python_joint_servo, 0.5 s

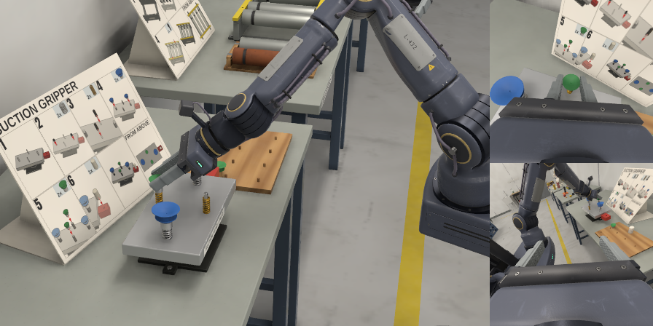R joints 18 18 4 102 48 89 68, 394 -136 320, -13 95 -27, 98 8 -20, 110. L joints -13 48 -70 98 121 25 80, 551 544 148, 65 44 -62, 58 -82 2, 32. Torso joints 524. Camera -351 1575 951, 49 -72 -49, -82 -57 1
right.servo_j([0.307, 0.306, 0.064, 1.780, 0.830, 1.560, 1.194])
right.gripper.move(0.110)
left.servo_j([-0.220, 0.842, -1.219, 1.718, 2.118, 0.429, 1.397])
left.gripper.move(0.032)
torso.move(0.524)

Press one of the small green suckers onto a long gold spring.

right.servo_j([0.307, 0.304, 0.064, 1.782, 0.830, 1.560, 1.194])
left.servo_j([-0.226, 0.832, -1.216, 1.725, 2.104, 0.422, 1.397])
left.gripper.move(0.018)
